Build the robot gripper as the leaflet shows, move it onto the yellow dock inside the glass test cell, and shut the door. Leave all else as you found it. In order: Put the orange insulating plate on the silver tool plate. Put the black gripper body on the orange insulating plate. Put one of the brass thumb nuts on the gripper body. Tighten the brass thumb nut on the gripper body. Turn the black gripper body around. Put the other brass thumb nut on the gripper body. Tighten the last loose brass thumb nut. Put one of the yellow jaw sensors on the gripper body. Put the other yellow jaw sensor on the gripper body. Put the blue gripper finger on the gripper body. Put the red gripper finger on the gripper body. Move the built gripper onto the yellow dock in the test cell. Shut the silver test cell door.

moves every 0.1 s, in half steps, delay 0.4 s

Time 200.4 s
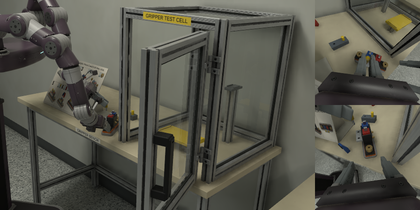C518 R443657649519562576597500476076e406557612 L445641685579561497496500400013e384539698

L498498500
hold
L500498502
L505502503
L511504504500498502500
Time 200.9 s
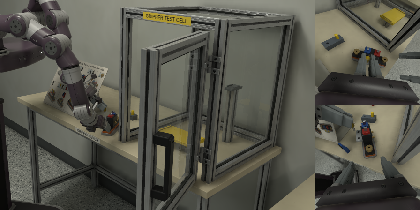C518 R443657649519562576597500476076e406557612 L444644684579562493491500400013e384541699

L513506503501498504500
L513506503
L509506502500498502500
L503506503
hold
hold
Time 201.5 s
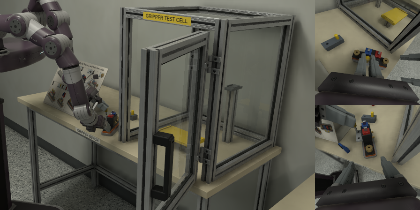C518 R443657649519562576597500476076e406557612 L447645684578563494491500400013e386543699

L498500500
L498504500
L498508500
L498508500
L498512502
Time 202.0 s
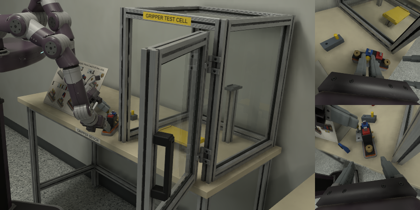C518 R443657649519562576597500476076e406557612 L448646685577563494492501400013e387543699

L498512502
L498510500
L498508500
L498504500
L498502502
